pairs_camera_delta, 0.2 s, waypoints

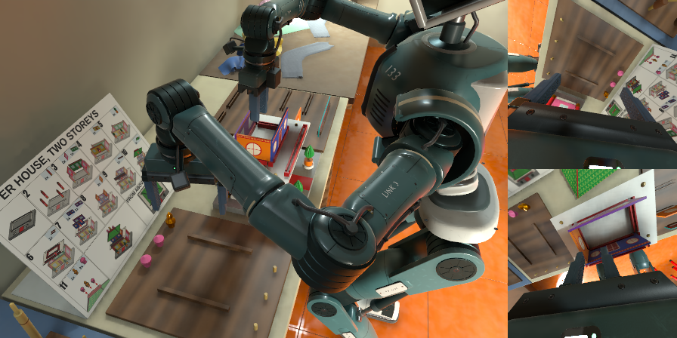R 12 -134 927, 0 76 65, 45 -58 68, 30. L -116 64 714, 1 76 66, -100 -5 7, 110. Base. Camera 749, 0 -76 -65

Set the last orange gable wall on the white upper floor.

R: position x=+20 y=-12 z=+29 rotation rx=+0.0 ry=+7.2 rz=+6.2 | L: position x=-1 y=-1 z=+0 rotation rx=-0.1 ry=+0.6 rz=+0.7 | base forward=-1 left=+0 turn_left=+0.0
